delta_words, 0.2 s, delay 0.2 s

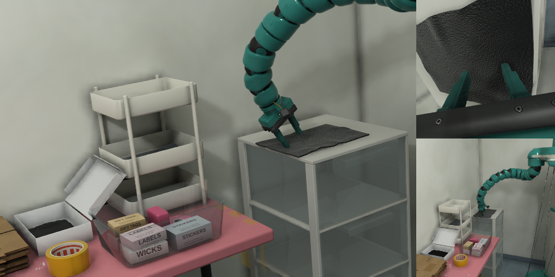R 202 545 1908, 42 87 27, -74 50 -46, 51. Camera 679, -3 26 96, 99 10 0

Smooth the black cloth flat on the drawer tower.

R left 32 up 9 near 19 tipaway 0 open 1
